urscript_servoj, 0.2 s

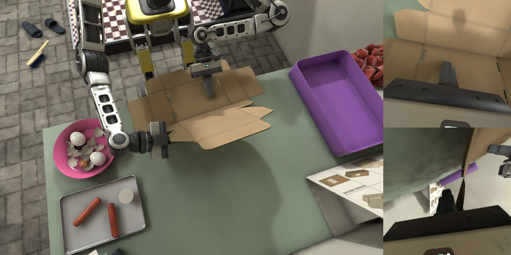R joints 58 15 -32 42 105 -77 111, 610 -57 878, 9 95 -30, -96 17 23, 0. L joints 62 35 -93 127 9 -92 93, 442 86 818, 79 0 -62, 1 -100 1, 0. Torso joints 329. Base. Camera 793 -127 1498, -32 14 -94, 29 96 4
servoj([1.0078, 0.2564, -0.5539, 0.7331, 1.8397, -1.3481, 1.9440]) # right
rq_move(255) # right
servoj([1.0866, 0.6025, -1.6241, 2.2083, 0.1534, -1.5985, 1.6280]) # left
rq_move(255) # left
set_torso([0.329])
set_base([0.000, 0.000, 0.0000])

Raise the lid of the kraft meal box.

servoj([0.9920, 0.2780, -0.5301, 0.8150, 1.8757, -1.4391, 1.8810]) # right
servoj([1.0779, 0.6027, -1.6295, 2.1922, 0.1728, -1.5849, 1.6260]) # left
set_base([0.000, 0.000, 0.0002])
